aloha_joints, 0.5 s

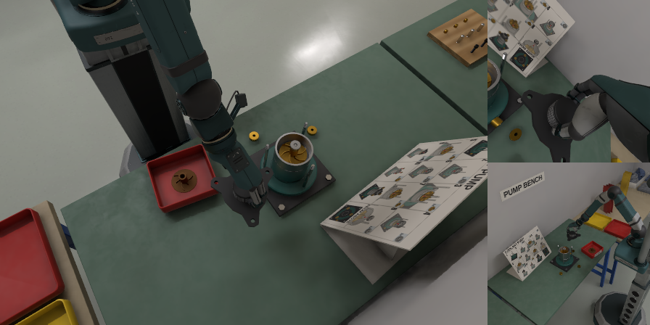R joints -8 37 112 -6 0, 616 96 200, 1 0 -100, 99 15 1, 48, tips 16 14 125, 24 78 126, 6 77 125. Torso joints 810. Base. Camera 841 -34 837, -39 22 -89, 48 88 0
[-0.144, 0.646, 1.952, -0.107, -0.007, 0.50, 0.016, 0.014, 0.125, 0.024, 0.078, 0.126, 0.006, 0.077, 0.125, 0.810, 0.000, 0.000, 0.000]

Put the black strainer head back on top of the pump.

[-0.354, 0.580, 1.963, -0.047, 0.003, 0.35, 0.019, 0.047, 0.116, 0.022, 0.061, 0.123, 0.006, 0.062, 0.121, 0.810, 0.000, 0.000, 0.000]
